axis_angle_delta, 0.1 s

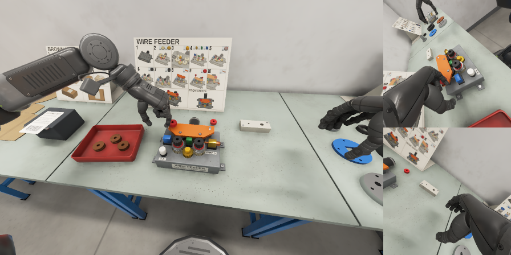R 405 -287 154, 0 7 -100, 100 5 0, 70, tips 15 4 125, 21 89 125, 4 89 126, -13 90 122, -28 91 109. L 458 169 101, -1 7 -100, -9 99 7, 25, tips 15 -19 124, 16 -73 125, 7 -43 74, -10 -40 66, -21 -40 59. Base. Head 8 35. Camera 168 12 394, 69 11 -71, 14 -99 -2

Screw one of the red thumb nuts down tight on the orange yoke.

right position: 0.0 0.0 0.0; rotation: 0.90 -0.43 -0.04 0.1; gripper: 7.0; thumb: 0.0 0.0 0.0; index: 0.0 0.0 0.0; middle: 0.0 0.0 0.0; ring: 0.0 0.0 0.0; little: 0.0 0.0 0.0
left position: 2.3 -0.6 0.0; rotation: 0.75 -0.16 0.64 0.1; gripper: 2.6; thumb: 0.0 0.0 0.0; index: -0.1 -0.1 0.0; middle: 0.0 0.0 0.0; ring: 0.0 0.0 0.0; little: 0.0 0.0 0.0
base: 0.0 0.0 0.0
